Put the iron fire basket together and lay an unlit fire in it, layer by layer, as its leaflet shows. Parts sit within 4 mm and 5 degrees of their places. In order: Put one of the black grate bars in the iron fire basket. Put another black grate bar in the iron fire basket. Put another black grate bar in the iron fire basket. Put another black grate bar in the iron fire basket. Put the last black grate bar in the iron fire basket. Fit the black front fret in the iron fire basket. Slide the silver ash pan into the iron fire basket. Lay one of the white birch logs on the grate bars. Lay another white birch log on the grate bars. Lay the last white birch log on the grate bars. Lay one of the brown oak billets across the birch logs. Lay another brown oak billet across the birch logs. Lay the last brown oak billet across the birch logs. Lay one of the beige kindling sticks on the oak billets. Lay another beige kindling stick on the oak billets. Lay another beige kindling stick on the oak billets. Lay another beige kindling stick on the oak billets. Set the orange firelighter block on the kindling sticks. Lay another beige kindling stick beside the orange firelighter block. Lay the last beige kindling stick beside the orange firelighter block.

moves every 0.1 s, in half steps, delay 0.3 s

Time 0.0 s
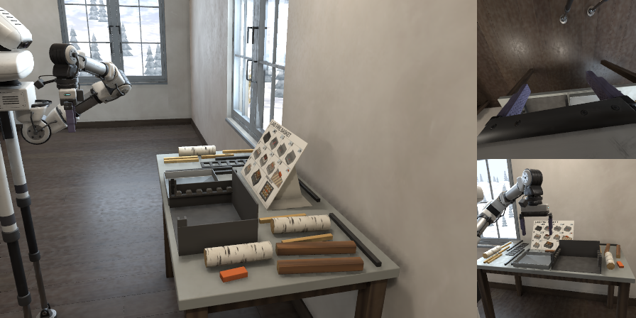C518 R365578557500600500465500594110e379552640

hold
R500496500
R500486500e500484500
R500470500e500468500
R500454500e500456500
R500446500e499452497
R500444500e499450497
R500448500e499450497
R500454500e500454500
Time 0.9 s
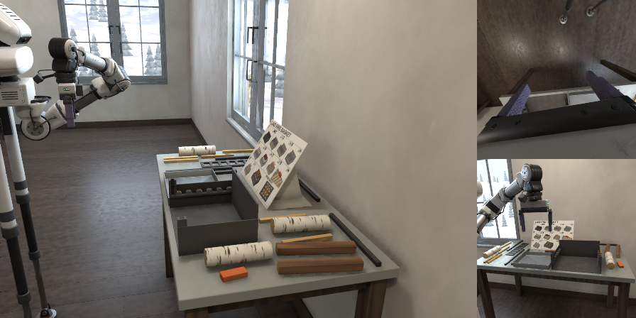C518 R365572557500600500465500594110e379547640

R500458500e500456500
R500458500e500456500
R500456500e500456500
R500456500e500456500
R500456500e500456500
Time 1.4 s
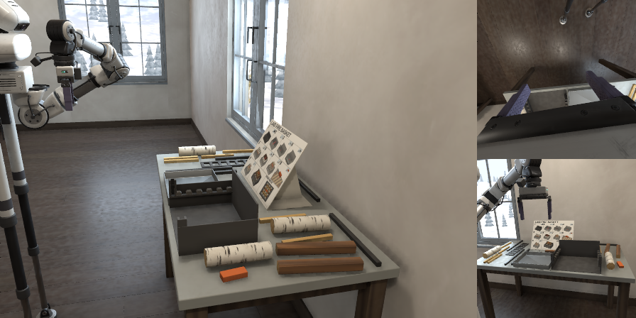C518 R365560557500600500465500594110e378535640

R500464500e502458501
R500476500e503468503
hold
hold
R500500500
